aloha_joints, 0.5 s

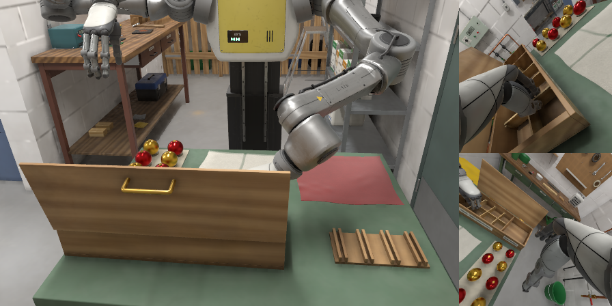R joints 37 86 -12 125 -104 83 -133, 492 -328 322, 0 0 -100, 100 0 0, 104, tips 9 -10 133, 25 112 135, 7 113 135, -11 113 131. L joints 66 32 -69 70 110 -51 -62, 708 25 42, 8 -12 -99, 8 99 -11, 0, tips 17 -43 133, 26 -58 135, 7 -57 135, -11 -46 60. Torso joints 782. Base. Camera 1345 72 539, -88 -12 -47, -11 99 -3
[1.159, 0.564, -1.207, 1.224, 1.913, -0.882, -1.084, 0.00, 0.017, -0.043, 0.133, 0.026, -0.058, 0.135, 0.007, -0.057, 0.135, -0.011, -0.046, 0.060, 0.642, 1.509, -0.217, 2.188, -1.814, 1.446, -2.319, 1.00, 0.009, -0.010, 0.133, 0.025, 0.112, 0.135, 0.007, 0.113, 0.135, -0.011, 0.113, 0.131, 0.782, 0.000, 0.000, 0.000]

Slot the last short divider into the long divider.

[1.149, 0.552, -1.203, 1.203, 1.910, -0.883, -1.101, 0.00, 0.011, -0.061, 0.126, 0.024, -0.049, 0.131, 0.006, -0.048, 0.130, -0.011, -0.046, 0.060, 0.643, 1.507, -0.219, 2.186, -1.815, 1.447, -2.320, 1.00, 0.009, -0.010, 0.133, 0.025, 0.112, 0.135, 0.007, 0.113, 0.135, -0.011, 0.113, 0.131, 0.782, 0.000, 0.000, 0.000]
